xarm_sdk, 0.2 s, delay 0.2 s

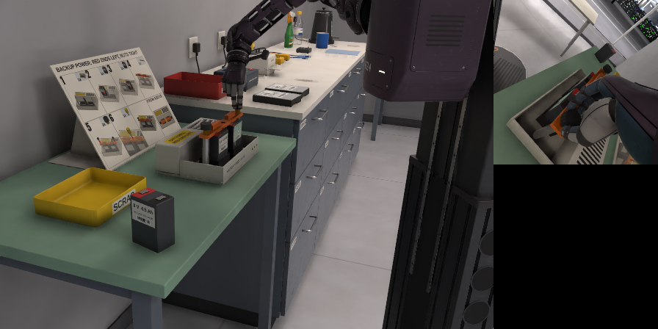R 292 -491 149, 0 0 -100, 31 95 0, 22, tips 12 21 104, 20 55 105, 5 56 105, -9 36 47, -18 35 43. Base. Camera 548 866 484, -19 -92 -35, -98 19 4
arm.set_servo_cartesian([292.0, -491.3, 148.7, 179.9, -0.2, 161.8])
arm.set_gripper_position(232)
arm.move_thumb(11.9, 21.3, 104.3)
arm.move_index(20.1, 55.4, 105.3)
arm.move_middle(4.6, 56.3, 105.3)
arm.move_ring(-8.6, 35.7, 47.2)
arm.move_little(-18.3, 34.9, 43.0)
base.move(0.0, 0.0, 0.0)

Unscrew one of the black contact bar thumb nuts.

arm.set_servo_cartesian([293.5, -491.1, 149.1, 179.7, 0.2, 119.5])
arm.set_gripper_position(400)
arm.move_thumb(13.2, 13.0, 104.2)
arm.move_index(20.2, 64.4, 105.4)
arm.move_middle(4.6, 64.4, 105.3)
arm.move_ring(-8.6, 34.7, 50.2)
arm.move_little(-18.3, 32.9, 47.0)
base.move(0.0, 0.1, 0.0)
